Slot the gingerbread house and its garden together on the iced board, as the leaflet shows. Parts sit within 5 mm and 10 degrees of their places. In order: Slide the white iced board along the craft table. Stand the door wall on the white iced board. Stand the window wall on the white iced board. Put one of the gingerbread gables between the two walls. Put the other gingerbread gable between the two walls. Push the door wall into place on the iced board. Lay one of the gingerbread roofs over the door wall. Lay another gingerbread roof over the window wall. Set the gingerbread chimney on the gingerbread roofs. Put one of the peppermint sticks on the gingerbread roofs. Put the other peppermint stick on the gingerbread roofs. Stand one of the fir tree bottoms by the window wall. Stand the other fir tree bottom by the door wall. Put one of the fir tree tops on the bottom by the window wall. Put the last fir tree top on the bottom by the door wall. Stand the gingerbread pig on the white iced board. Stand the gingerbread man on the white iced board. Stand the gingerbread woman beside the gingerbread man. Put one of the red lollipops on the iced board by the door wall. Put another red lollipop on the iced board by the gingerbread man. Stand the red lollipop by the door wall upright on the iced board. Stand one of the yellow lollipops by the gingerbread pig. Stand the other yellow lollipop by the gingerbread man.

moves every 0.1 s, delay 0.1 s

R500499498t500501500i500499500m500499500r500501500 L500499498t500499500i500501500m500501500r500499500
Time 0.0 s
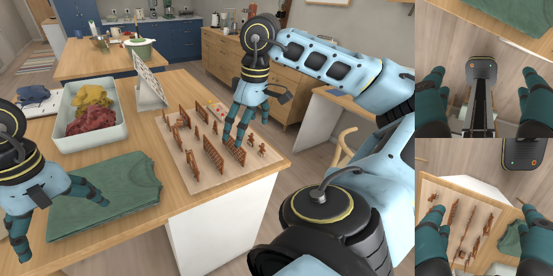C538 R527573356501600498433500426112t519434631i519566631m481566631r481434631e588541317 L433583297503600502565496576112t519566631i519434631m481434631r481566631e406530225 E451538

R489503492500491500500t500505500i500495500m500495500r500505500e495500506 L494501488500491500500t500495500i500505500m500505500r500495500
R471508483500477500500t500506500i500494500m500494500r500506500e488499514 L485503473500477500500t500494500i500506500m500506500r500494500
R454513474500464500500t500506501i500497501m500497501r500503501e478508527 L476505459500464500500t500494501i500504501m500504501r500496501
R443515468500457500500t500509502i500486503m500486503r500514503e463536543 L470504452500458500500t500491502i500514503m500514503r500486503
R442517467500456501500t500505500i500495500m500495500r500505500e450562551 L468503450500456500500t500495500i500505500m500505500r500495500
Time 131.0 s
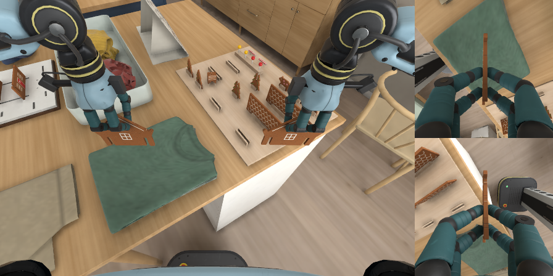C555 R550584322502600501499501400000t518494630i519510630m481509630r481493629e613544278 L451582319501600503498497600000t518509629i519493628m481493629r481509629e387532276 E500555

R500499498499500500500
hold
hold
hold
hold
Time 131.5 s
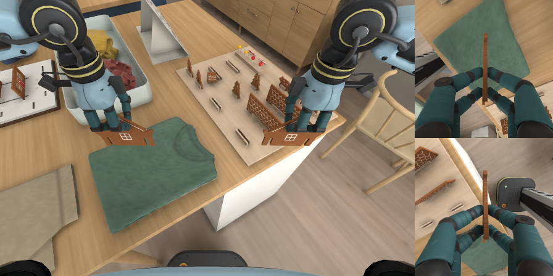C555 R550584322502600499499499400000t518494630i519510630m481509630r481493629e613544278 L451582319501600503498497600000t518509629i519493628m481493629r481509629e387532276 E500555

hold
hold
R499499499t500517491
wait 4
B497503496
B492508488
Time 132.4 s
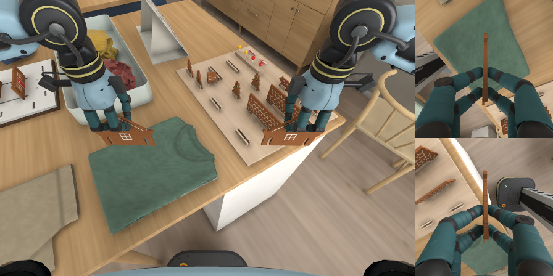C555 R550584322502600499499499400000t518494630i519510630m481509630r481493629e613544278 L451582319501600503498497600000t518509629i519493628m481493629r481509629e387532275 E500555

B486515478
R498498496501500500500 B480521470
B474526462
B470532454
B466537446
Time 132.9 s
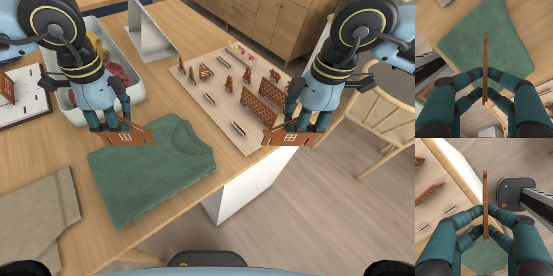C555 R550584321502600500499500400000t518494630i519510630m481509630r481493629e613544277 L450582318501600503498497600000t518509629i519493628m481493629r481509629e386532275 E500555

B462542440
B459545436
B456548431
B454551427
B453553425
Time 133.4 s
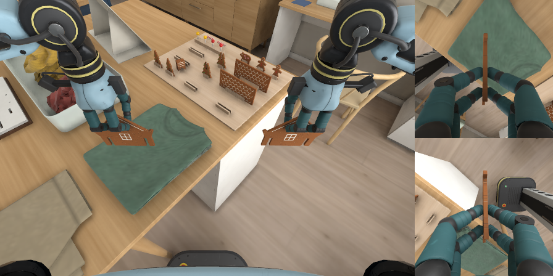C555 R550584321502600500499500400000t518494630i519510630m481509630r481493629e613544278 L450582319501600503498497600000t518509629i519493628m481493629r481509629e386532275 E500555

Lm500524484r500475483 B453554424
B452554424
B453553425
B454552427
B456549431
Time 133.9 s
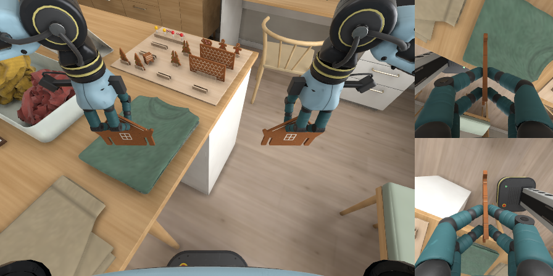C555 R550584322502600500499500400000t518494630i519510630m481509630r481493629e613544278 L451582319501600503498497600000t518509629i519493628m481493628r481509629e387532276 E500555

B459546435
R500500500 B462542440
B465538445
B469533453
B474527460
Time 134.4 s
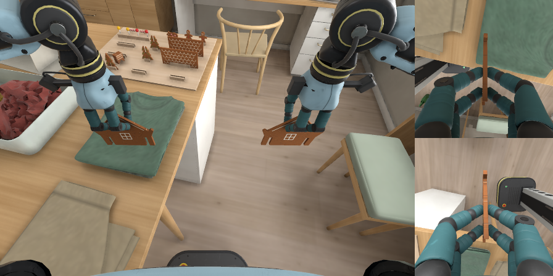C555 R550584322502600500499500400000t518494630i519510630m481509630r481493629e614544279 L451582319501600503498497600000t518509629i519493628m481493628r481509629e387532276 E500555

B480521468
B485515477
B491510486
hold
B499503499
